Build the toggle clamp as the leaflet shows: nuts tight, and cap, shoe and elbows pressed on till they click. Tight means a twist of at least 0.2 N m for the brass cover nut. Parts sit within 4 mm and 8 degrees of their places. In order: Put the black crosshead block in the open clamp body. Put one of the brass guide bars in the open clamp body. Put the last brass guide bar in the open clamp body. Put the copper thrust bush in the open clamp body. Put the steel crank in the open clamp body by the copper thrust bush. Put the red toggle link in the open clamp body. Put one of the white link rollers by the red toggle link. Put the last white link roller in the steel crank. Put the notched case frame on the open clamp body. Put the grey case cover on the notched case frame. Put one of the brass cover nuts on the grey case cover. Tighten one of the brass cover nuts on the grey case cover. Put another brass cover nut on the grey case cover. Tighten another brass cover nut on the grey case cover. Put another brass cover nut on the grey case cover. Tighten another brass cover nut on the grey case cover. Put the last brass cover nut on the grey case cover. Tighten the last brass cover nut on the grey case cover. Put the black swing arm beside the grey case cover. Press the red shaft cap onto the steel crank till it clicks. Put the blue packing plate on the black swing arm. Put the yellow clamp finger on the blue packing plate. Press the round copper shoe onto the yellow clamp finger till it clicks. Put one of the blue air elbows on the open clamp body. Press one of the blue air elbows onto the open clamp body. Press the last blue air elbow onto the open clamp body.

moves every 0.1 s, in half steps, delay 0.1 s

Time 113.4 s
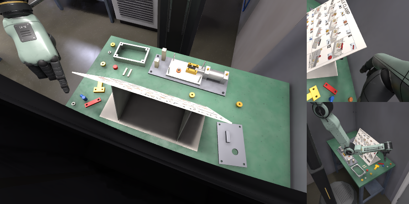C566 R425597320488599495543500410083t519487647i519625648m508553589r487548579e487555392

hold
hold
hold
hold
hold
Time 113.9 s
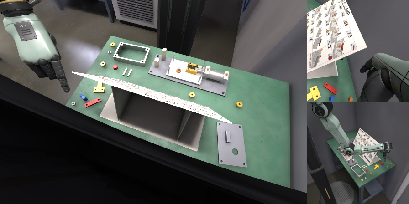C566 R426597321488599494543500410084t519487647i519625648m508553589r487548579e487555392

hold
hold
hold
hold
hold
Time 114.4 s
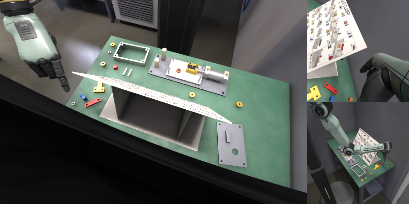C566 R426597321488599494543500410084t519487647i519625648m508553589r487548579e488555392

hold
hold
hold
hold
hold
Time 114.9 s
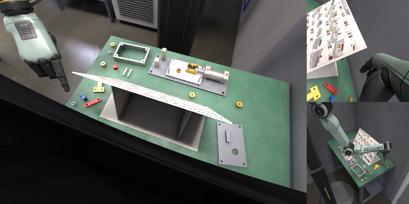C566 R426597321488599494543500410084t519487647i519625648m508553589r487548579e488555392

hold
hold
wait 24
R500502493500498500500t500505502i500494502
R501506486502494501500t500509502i500491502
R500510473500488503500t500512501i500489501
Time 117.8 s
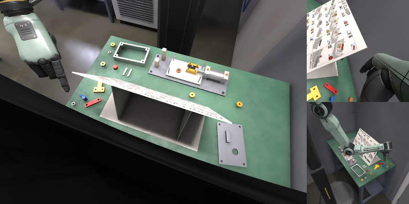C566 R426597320488599494544500410082t519488648i519624649m508553589r487548579e487554392

R500512463500484503500t500512500i500490500
R501514456502482504500i500490500
R503516452502480504500t501505500i500490500
R503516452499478504500t500505500i500489500
R505514454499478504500t500508500i500490500
